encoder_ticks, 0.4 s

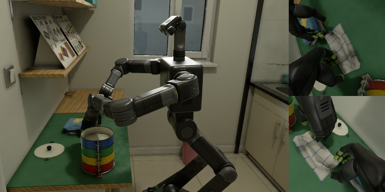R joints 86 40 -106 108 49 -49 68, 472 -82 69, -10 10 -99, 93 36 -6, 35, tips 15 21 124, 21 71 125, 4 72 125, -12 72 122, -27 74 109. L joints 80 26 -93 94 67 -67 -15, 486 65 67, 18 44 -88, -18 90 41, 35, tips 15 -22 125, 21 -72 126, 4 -72 125, -13 -73 122, -27 -74 109. Torso joints 280. Base. Camera 371 1274 700, -13 -94 -31, -99 13 3
3029,2497,838,3279,2608,1496,2820,35,15,21,124,21,71,125,4,72,125,-12,72,122,-27,74,109,2956,2341,996,3114,2813,1282,1878,35,15,-22,125,21,-72,126,4,-72,125,-13,-73,122,-27,-74,109,280,0,0,2048

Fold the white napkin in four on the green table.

3035,2501,838,3282,2620,1497,2808,37,15,20,124,21,74,125,4,74,125,-12,74,122,-27,76,109,2960,2343,1001,3117,2823,1274,1880,37,15,-20,125,21,-73,126,4,-73,125,-13,-74,122,-27,-76,109,280,0,0,2048
